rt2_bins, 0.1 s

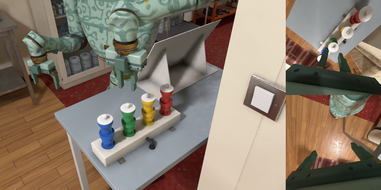R 332 -250 33, 0 0 -100, 0 100 0, 110. L 497 243 244, 1 -1 -100, 3 100 -1, 32. Base. Camera 1072 511 675, -75 -28 -60, -35 94 -1

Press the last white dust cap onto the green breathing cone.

0 128 128 128 128 128 128 0 120 128 139 128 128 128 181 128 128 128
